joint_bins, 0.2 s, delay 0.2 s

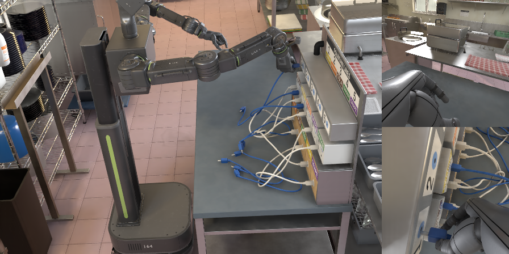R joints 96 14 -82 41 91 -75 147, 736 -82 314, 54 70 -47, -13 -48 -87, 3, tips 10 29 104, 13 52 106, 5 38 52, -9 36 47, -18 35 43. L joints 52 105 -68 134 34 -30 125, 451 350 231, 46 -55 -69, -77 -64 0, 17, tips 13 -19 104, 13 -60 105, 6 -37 62, -8 -33 56, -18 -33 50. Torso joints 723. Base. Camera 409 -1797 1178, -6 83 -55, 100 2 -9

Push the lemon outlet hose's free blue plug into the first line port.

127 126 128 124 127 130 125 0 130 128 128 128 128 128 128 128 128 128 128 128 128 128 128 128 128 128 128 128 128 128 52 128 128 128 128 128 128 128 128 128 128 128 128 128 128 128 128 128 128 128
